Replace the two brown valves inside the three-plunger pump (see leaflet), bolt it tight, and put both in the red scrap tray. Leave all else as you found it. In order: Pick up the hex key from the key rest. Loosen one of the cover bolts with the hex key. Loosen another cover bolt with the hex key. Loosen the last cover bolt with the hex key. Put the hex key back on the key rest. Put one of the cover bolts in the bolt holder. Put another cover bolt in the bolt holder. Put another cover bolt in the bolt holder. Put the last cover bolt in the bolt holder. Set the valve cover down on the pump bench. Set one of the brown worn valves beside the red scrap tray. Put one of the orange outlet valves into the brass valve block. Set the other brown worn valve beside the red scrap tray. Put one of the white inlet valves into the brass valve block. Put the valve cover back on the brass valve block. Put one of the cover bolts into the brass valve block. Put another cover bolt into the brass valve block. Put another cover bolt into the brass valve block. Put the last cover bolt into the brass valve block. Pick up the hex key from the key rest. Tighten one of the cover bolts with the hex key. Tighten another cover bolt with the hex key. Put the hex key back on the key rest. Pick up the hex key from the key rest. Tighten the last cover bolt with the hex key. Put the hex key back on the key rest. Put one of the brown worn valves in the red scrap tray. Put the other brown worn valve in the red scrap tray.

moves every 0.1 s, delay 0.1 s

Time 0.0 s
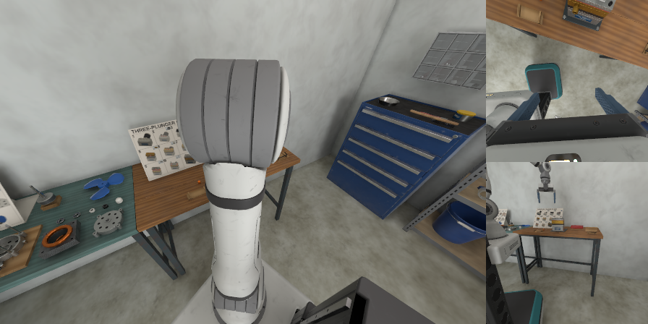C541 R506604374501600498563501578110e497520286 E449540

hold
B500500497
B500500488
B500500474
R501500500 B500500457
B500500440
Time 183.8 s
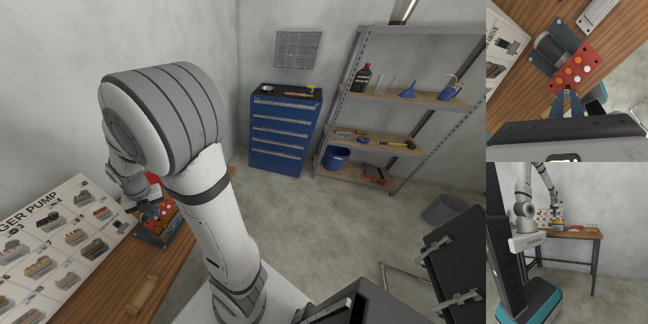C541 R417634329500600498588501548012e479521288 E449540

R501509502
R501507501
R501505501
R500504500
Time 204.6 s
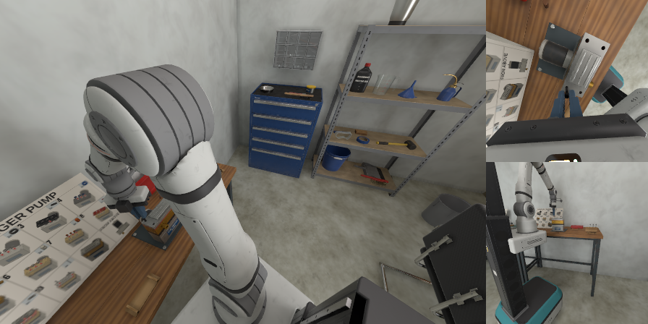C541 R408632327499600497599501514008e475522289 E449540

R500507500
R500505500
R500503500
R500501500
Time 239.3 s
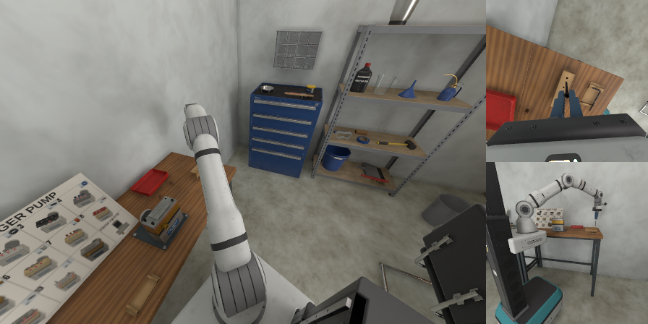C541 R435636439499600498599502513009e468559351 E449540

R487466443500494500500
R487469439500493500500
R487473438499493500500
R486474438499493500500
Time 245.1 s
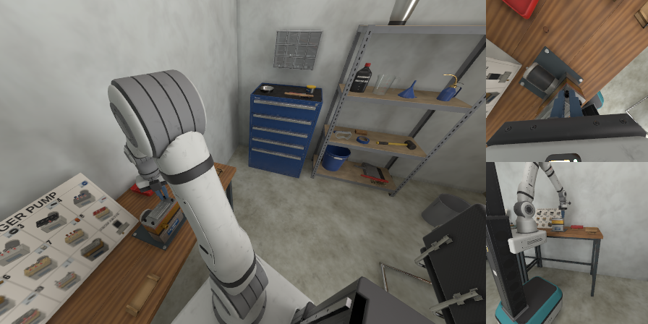C541 R417637352502600498589499545009e471525301 E449540

R500504500500527500500
R499505501500540500500
R499505501501549500500
R500502501501552500500
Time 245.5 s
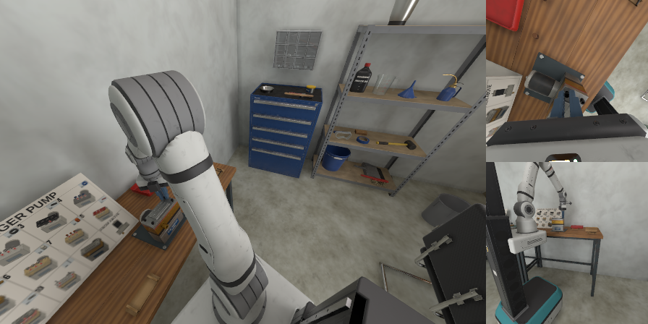C541 R417637352501600497600499506009e470526301 E449540

R500503501500550500500
R500502501500533500500
R500502501500514500500
hold
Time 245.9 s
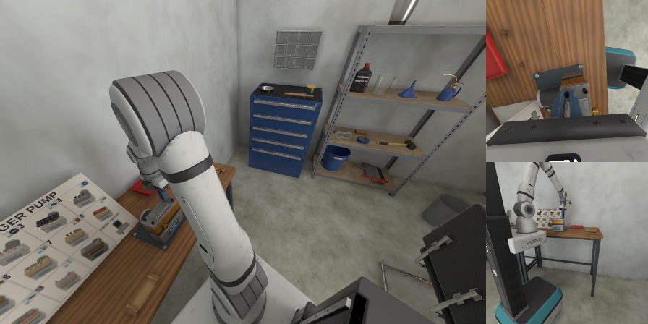C541 R417637353499600497588499452008e471526301 E449540

hold
R500500500
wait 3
R500500500500500500515
R500500500500500500512
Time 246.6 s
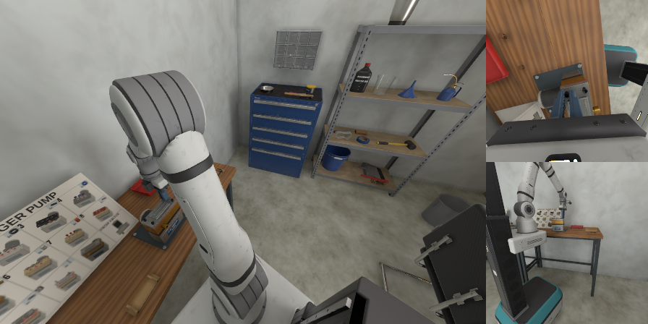C541 R417637353499600497587499452008e471526301 E449540

hold
hold
R501496501
R503487503
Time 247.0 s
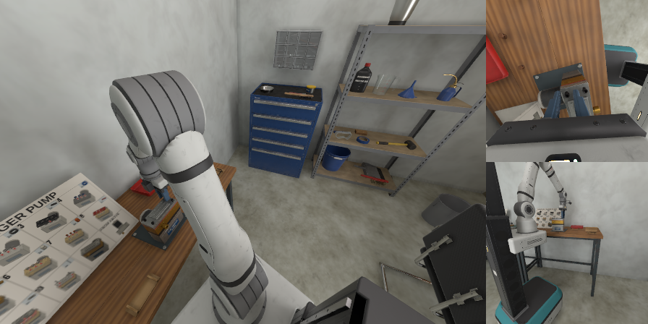C541 R417637353499600497587499452021e471525301 E449540

R509481511501499502500
R520483528503498505500
R531493544505497508500
R538503554505496509500
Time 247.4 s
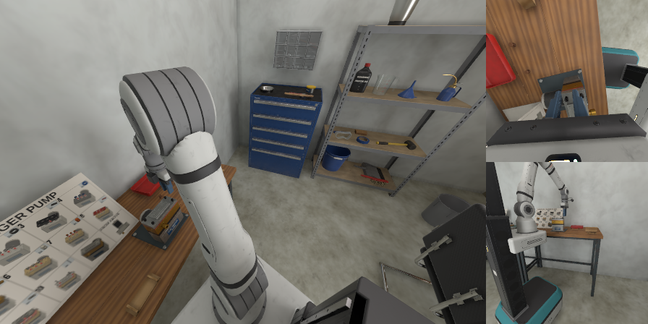C541 R424631363493600500588506454020e477524301 E449540

R540510555505496510500
R541513554506496510500
R541515553506497510500
R539517553506497510500
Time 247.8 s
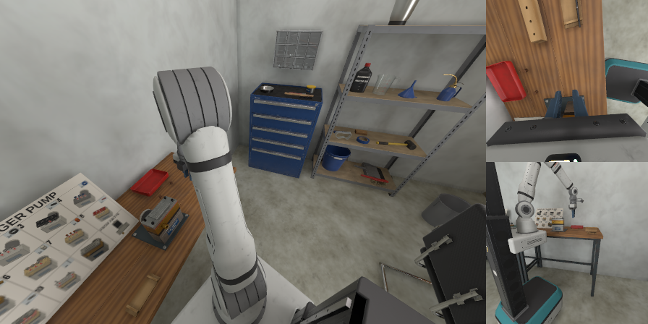C541 R441635384479598506589522459020e482526310 E449540

R537520553505496510500
R536522552505496510500
R537525550505496510500
R538528549505497509500
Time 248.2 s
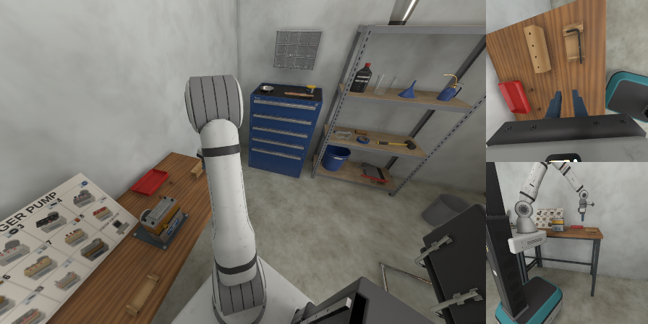C541 R456644405465593511587537466020e488533326 E449540

R536531546505497509500
R530532538504498507500
R520531526503498505500
R507526515
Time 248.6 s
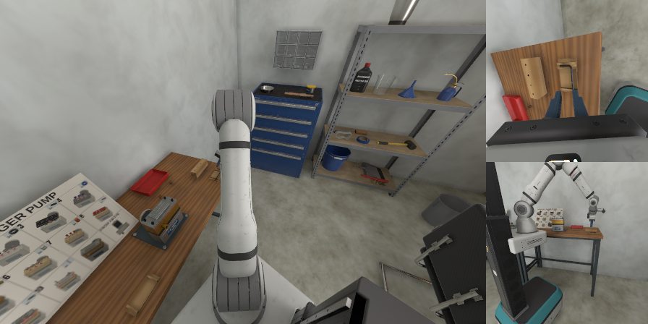C541 R468656420455588514583547471020e495544342 E449540

R498518507501500501500
R496509502
hold
R500500500500500500500
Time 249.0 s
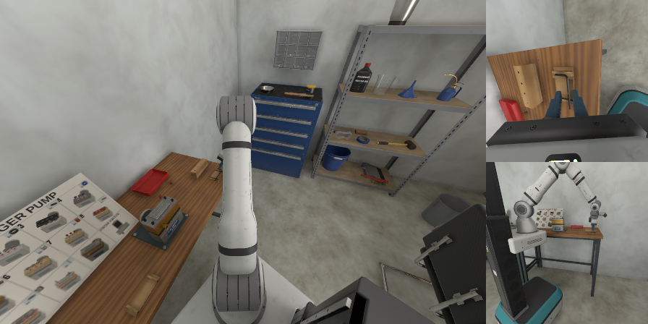C541 R468661422454588515583548472020e495547346 E449540

hold
R500500500500500500491
R498504500
R496510500
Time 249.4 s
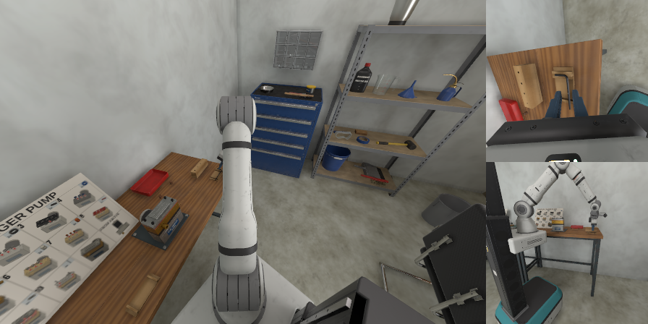C541 R467662422454588515583548472019e494547346 E449540

R494513501
R494512500500499500500
R495509501
R496508501
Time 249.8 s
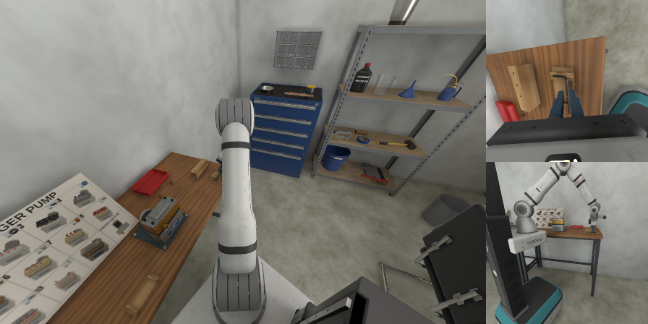C541 R465667422454588514583548472011e493550349 E449540

R497508502
R497507501
R498505501
R498503501
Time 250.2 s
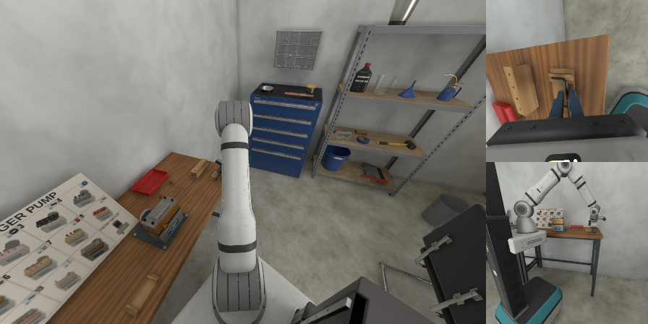C541 R464669423454588514583548472011e493552350 E449540

hold
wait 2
R500500500500500500489
hold
hold
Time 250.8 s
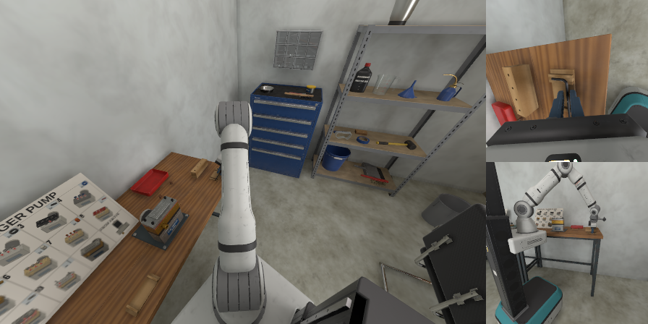C541 R464670423454588514583548472008e492552351 E449540

hold
R500497500
R501490499
R500481497499500499500
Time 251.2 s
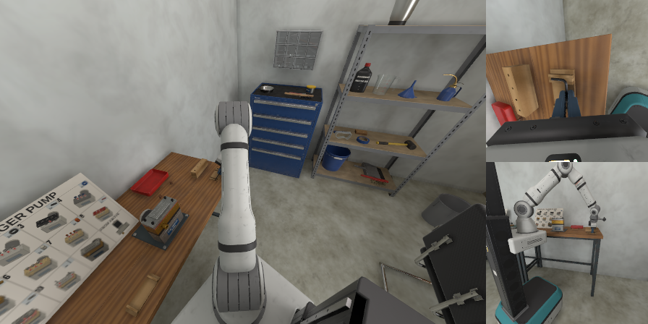C541 R464668423454588514583548472004e493551350 E449540

R497473492499501497500
R492467484497503493500
R485463471495506488500
R479462460493508483500
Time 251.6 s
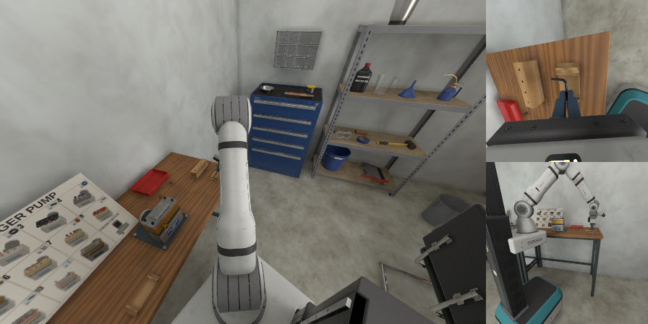C541 R462658418460591513585542469004e489542340 E449540

R475464452491509480500
R475466448490510479500
R476468445488510479500
R475470443487511479500
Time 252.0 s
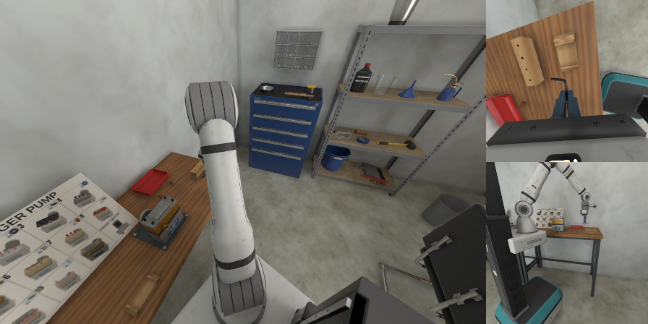C541 R452644400487599505588514454004e480532322 E449540

R473474442486511479500
R470477442485511479500
R469478443484511479500
R470479442483511480500
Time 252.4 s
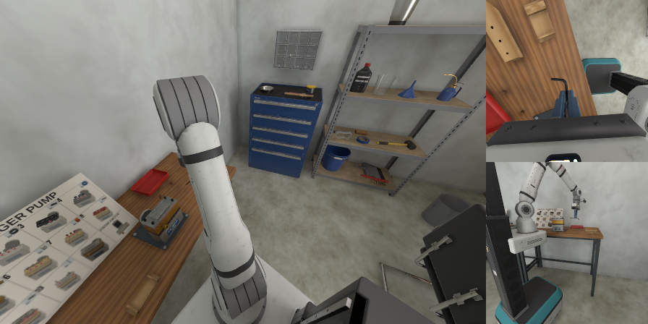C541 R440634377515598487579480442004e471530315 E449540

R471479440482511480500
R471479438481511481500
R469480438480512482500
R467481439479512482500
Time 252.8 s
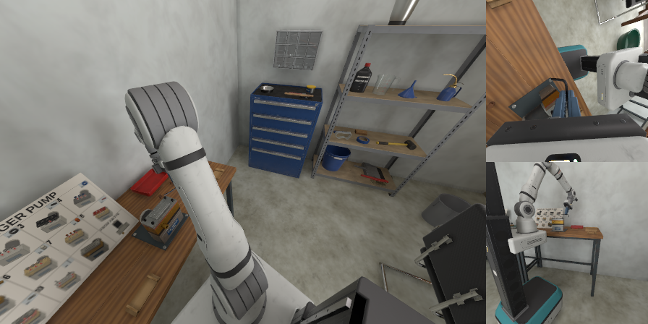C541 R428626354536585462560447440004e461534314 E449540

R466481440478512483500
R467485442478512484500
R469493445479511486500
R475503455483509489500
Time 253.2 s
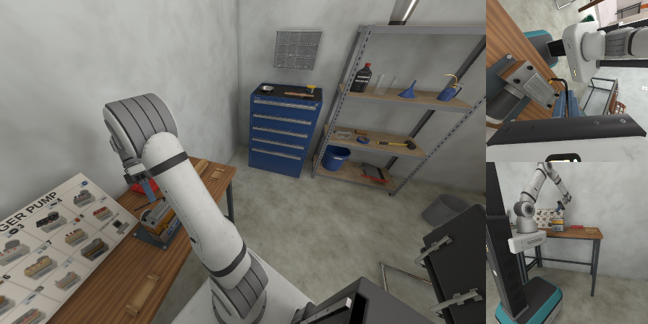C541 R414620329545558432533418452004e449540315 E449540

R483512474489506494500
R492515490
R497510498
hold
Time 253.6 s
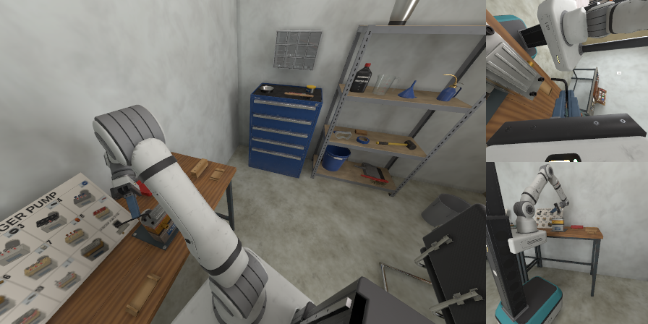C541 R410625322544548425526412459004e444544317 E449540

hold
hold
R500505500499499500500
R500509500
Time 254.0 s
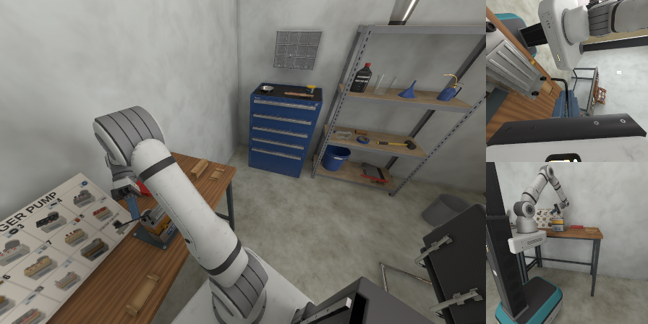C541 R410625322544548425526412459004e443544317 E449540

R499510500500499500500
R499508500
R500506499
R500505499
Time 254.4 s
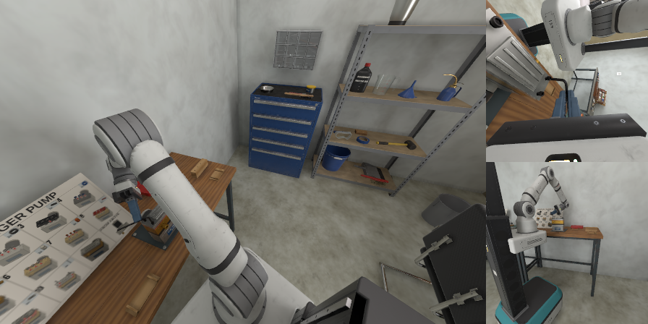C541 R409629322545548425526412460004e442546318 E449540

R500505499
R500505499
hold
hold
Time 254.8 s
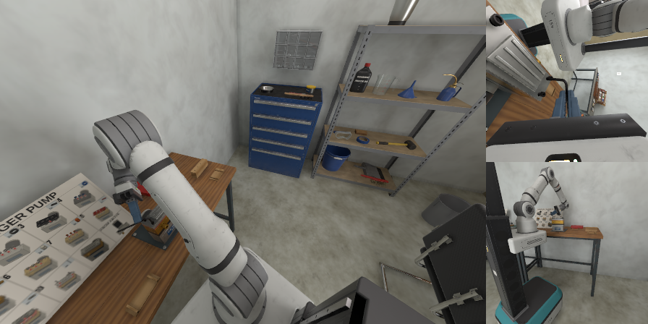C541 R409630322546547425525412460004e441547319 E449540

hold
R500503501500502502500
R500502502500503502500
R500502502501501502500
R500503500501497501500
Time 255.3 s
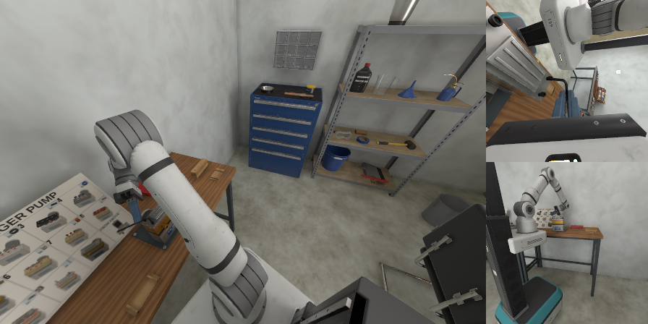C541 R409630322543547423525412460004e442546319 E449540

R500502498501495501500
R500500498500496501500
R500499499500500501500
R500500500499503501500
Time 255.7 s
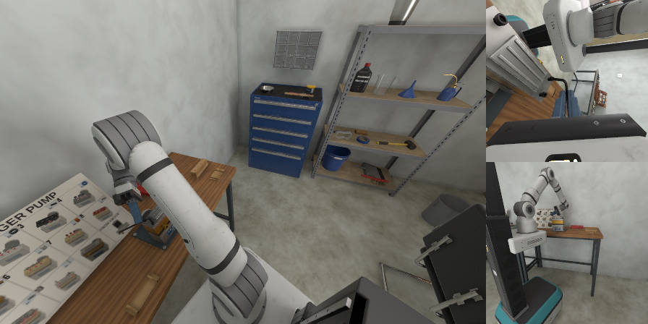C541 R410630321547549426527413460004e441546318 E449540

R499501500
R499502499
hold
hold
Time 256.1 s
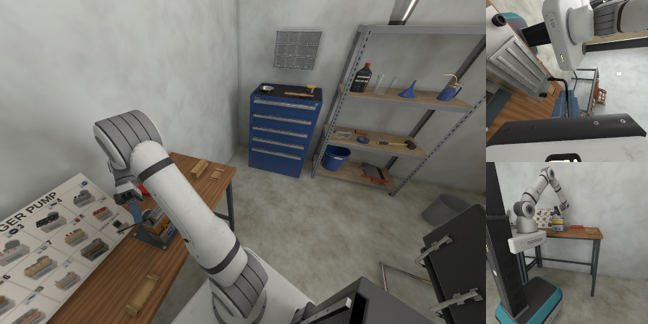C541 R409631321545548425526412460004e441547319 E449540

hold
R500500500500500500500
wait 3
R500500500500500500516
hold
hold
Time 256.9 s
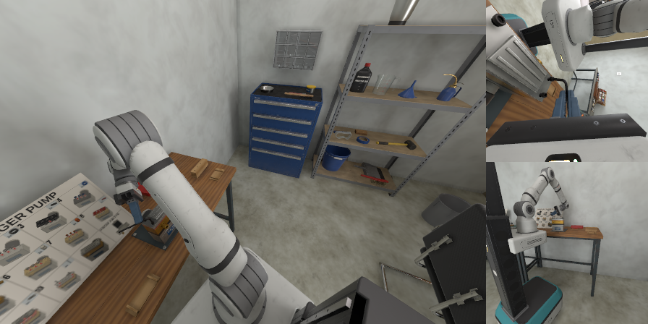C541 R410631322546548425526412460009e441547319 E449540

hold
hold
hold
R499499501502500502500
R497497505505500504500
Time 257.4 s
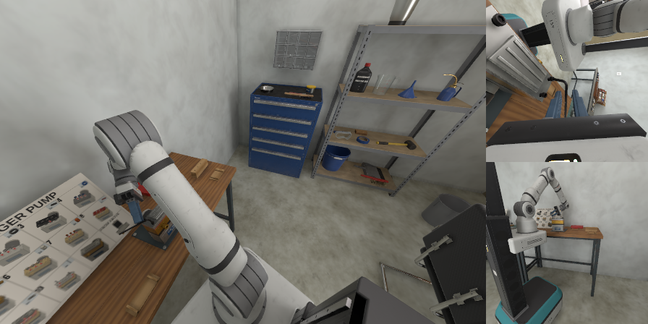C541 R409631322545549425526413459020e442546318 E449540

R496496507510500507500
R496497504515500510500
R498497500521500513500
R499497497527500516500
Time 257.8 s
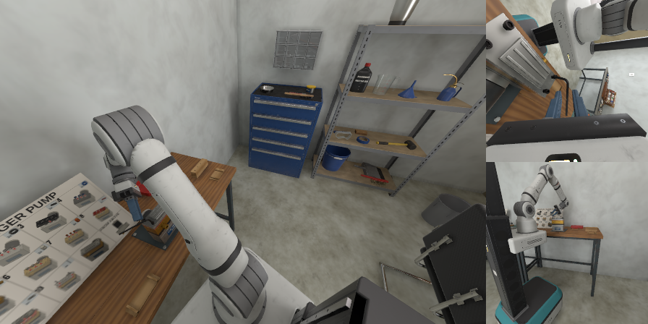C541 R408629323539564434535423447020e448539312 E449540

R499497497531500519500
R499497496533500521500
R500496496533500521500
R503497494533500521500
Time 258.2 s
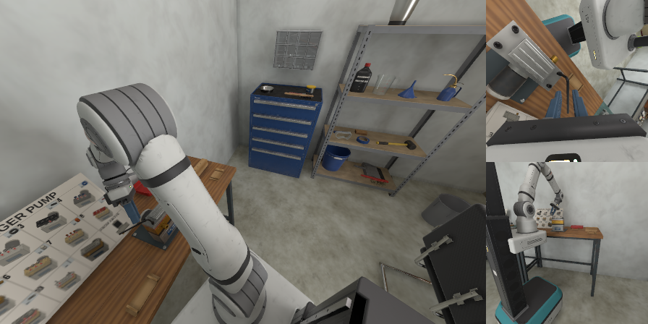C541 R408627321518593468550463422020e467525294 E449540

R506499487528500518500
R512502473517500512500
R514504465507500505500
R513505466
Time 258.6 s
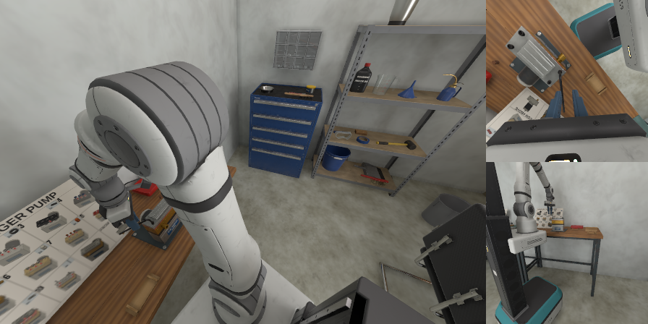C541 R412627313498600499554501416020e485520281 E449540

R510503475
R506501487
R502500496
hold
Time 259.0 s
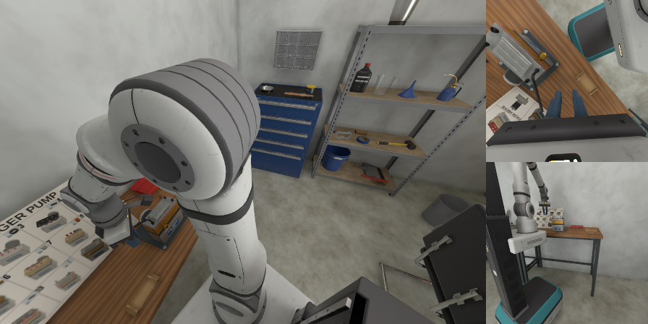C541 R415628305497600500554502416020e489519279 E449540

hold
R496505498500500500540
R492511496500500500540
R489514495500500500540
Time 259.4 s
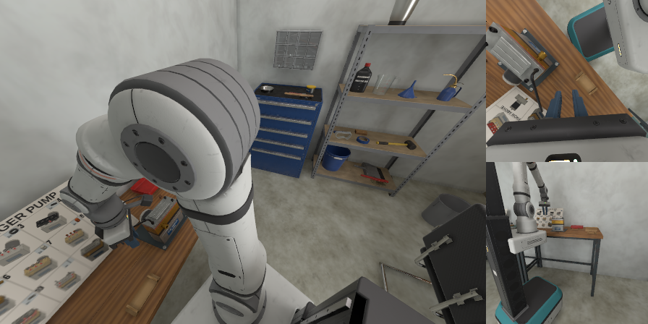C541 R414629304498600500554501416024e486520280 E449540

R490512496500500500540
R493507499500500500540
R494503504500500500534
R493500511
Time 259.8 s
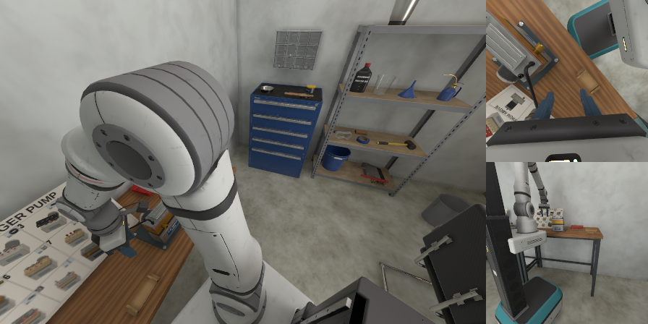C541 R411633303498600500554501416060e481520281 E449540

R491499517
R489499525500499500500
R491500532500498500500
R499500541
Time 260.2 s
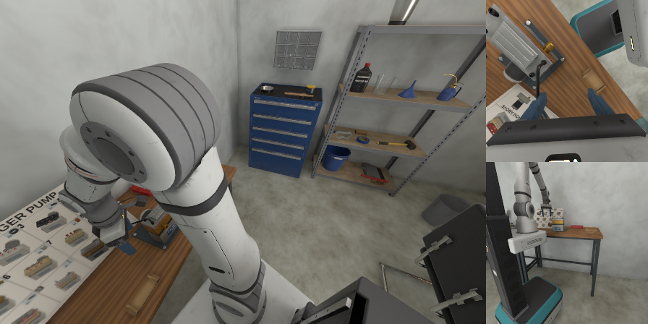C541 R407633311498600500555501416080e476521285 E449540

R511501547500498500500
R530500544501497500500
R545500535501496500500
R555500517501496500500
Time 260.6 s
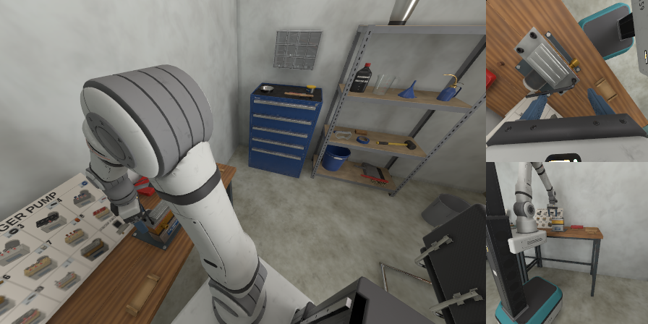C541 R414633328498600500558501418080e479521288 E449540

R556500500500496500500
R551500480501495500500
R542499464501495500500
R526499453500494499500
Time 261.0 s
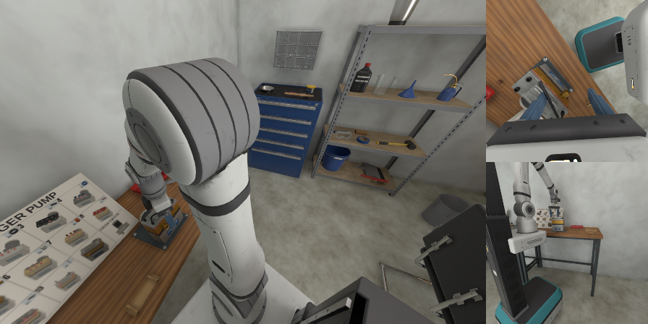C541 R435634326497600500562502422080e494519278 E449540

R508500448500494499500
R488501451500494499500
R473501457500494500500
R459500472499493500500
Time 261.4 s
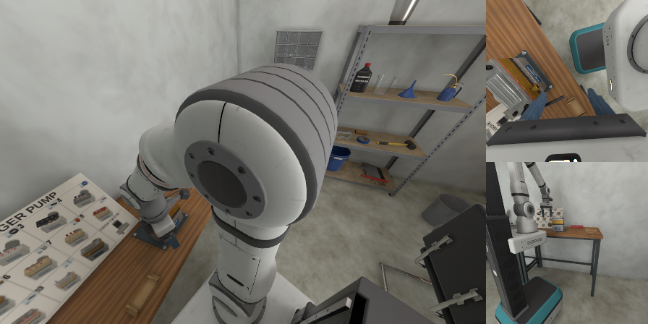C541 R436633307498600501569502427080e501519275 E449540

R450499488499492500500
R449499508499492500500
R454500524499492500500
R466500540499492501500
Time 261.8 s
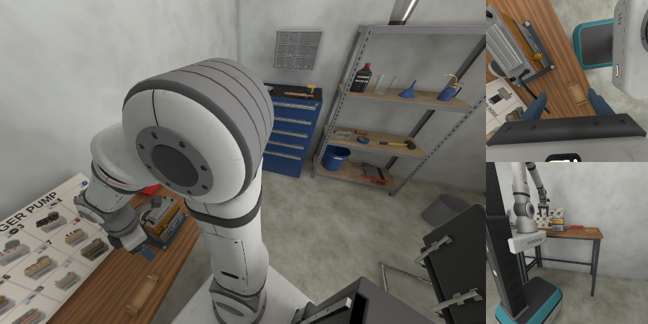C541 R415633306498600500577501436080e485520281 E449540

R478499550500492501500
R499500555500491501500
R518500554500490500500
R537500544500490500500
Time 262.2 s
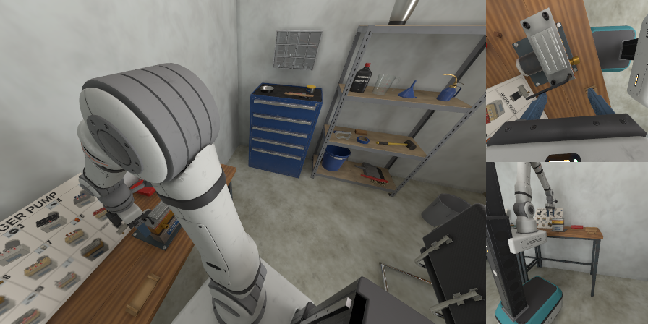C541 R412633324498600498583501445080e478522288 E449540

R548499530501491500500
R556499511501490500500
R557498494501490500500
R550498476501489500500
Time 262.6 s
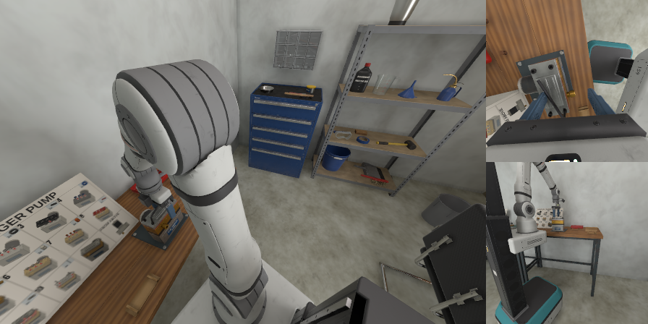C541 R433633333497600498591502458080e488520284 E449540

R539499463501489499500
R520501454500489499500
R502502451500489499500
R481503455500489500500
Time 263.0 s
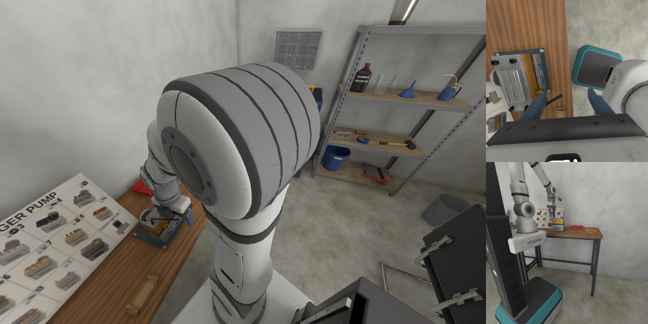C541 R443633320498600499596502471080e502519273 E449540

R466502463500489500500
R454502479499489500500
R448501496499488500500
R449500517499488500500
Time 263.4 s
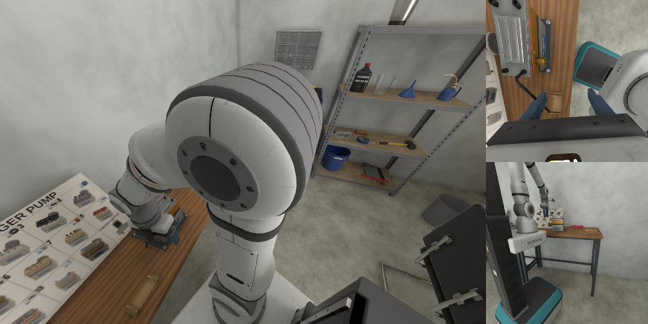C541 R429634307499600499599501486080e493519278 E449540

R455499533499488500500
R469499548499488501500
R485500555500488501500
R501501554501488501500
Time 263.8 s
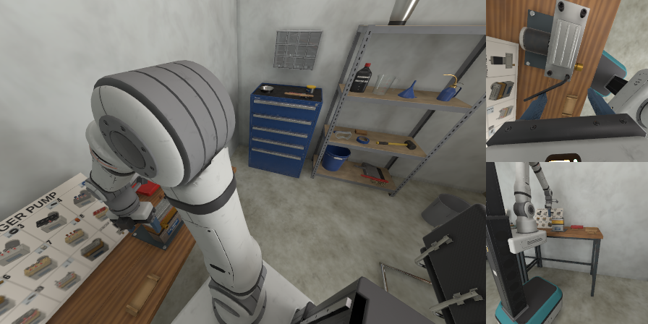C541 R413634324499600497600501505080e478521287 E449540

R512502547501488500500
R518501535501488500500
R519499524501489500500
R513498512501493500500
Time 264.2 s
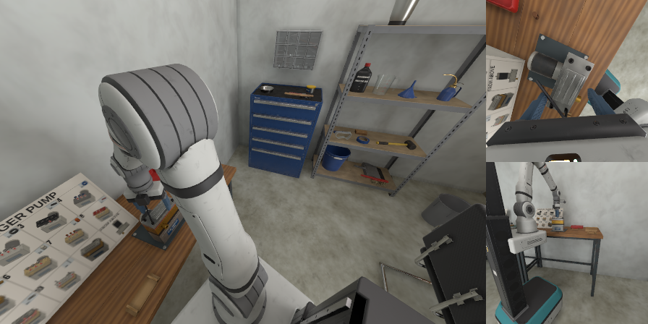C541 R418634338499600497598501520080e477522292 E449540

R505499505500497500500
hold
hold
hold
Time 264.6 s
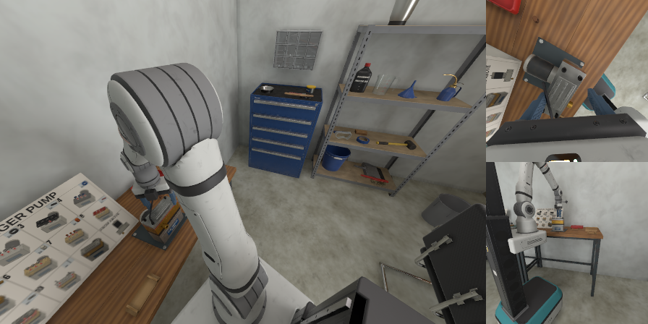C541 R420634341499600497597502524080e478522292 E449540

hold
R506500504500495500500
R512499508500490500500
R521499509500488500500
